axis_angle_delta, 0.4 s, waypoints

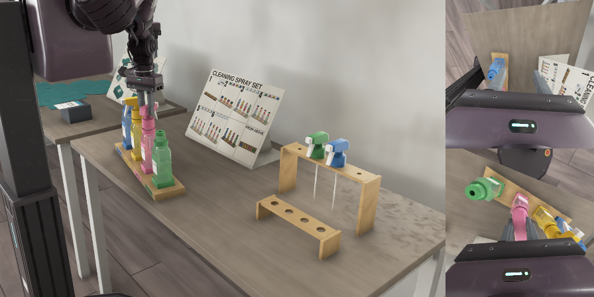R 294 43 236, 0 0 -100, -40 92 0, 23. L 476 348 344, 0 0 -100, 98 -19 0, 58. Base. Camera -350 -1149 679, 57 72 -40, 78 -63 0

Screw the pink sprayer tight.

right position: -0.1 0.0 -0.1; rotation: -0.01 0.00 -1.00 16.0; gripper: 0.1
left position: 0.0 0.0 0.0; rotation: 1.00 0.07 -0.01 0.1
base: 0.0 0.0 0.0
